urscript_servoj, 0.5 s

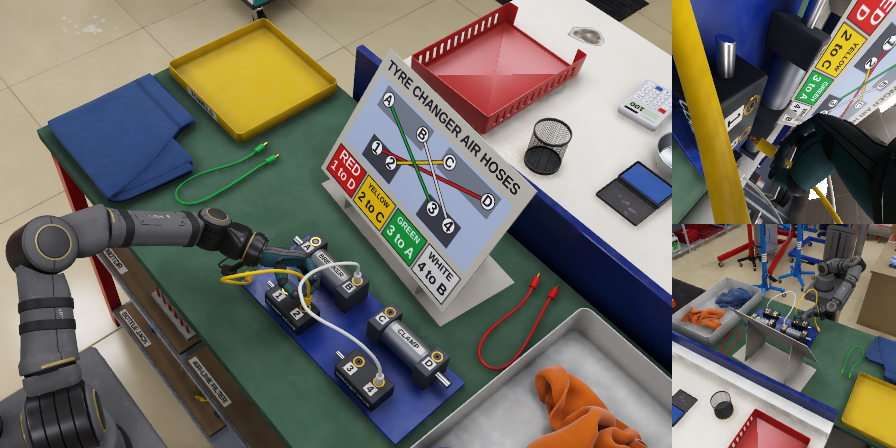R joints 109 -59 120 100 -40 46 39, 523 -4 96, -12 -95 -29, 99 -12 -2, 0, tips 15 30 91, 16 44 92, 5 38 53. Torso joints 532. Base. Camera 36 -594 1315, 41 45 -80, 77 -63 4
servoj([1.9084, -1.0380, 2.1004, 1.7415, -0.7064, 0.7959, 0.6856])
rq_move(255)
set_thumb([0.015, 0.030, 0.091])
set_index([0.016, 0.044, 0.092])
set_middle([0.005, 0.038, 0.053])
set_torso([0.532])
set_base([0.000, 0.000, 0.0000])

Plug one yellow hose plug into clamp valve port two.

servoj([1.8864, -1.1036, 2.0916, 1.7335, -0.7098, 0.8256, 0.7387])
rq_move(253)
set_thumb([0.015, 0.037, 0.088])
set_index([0.018, 0.037, 0.088])
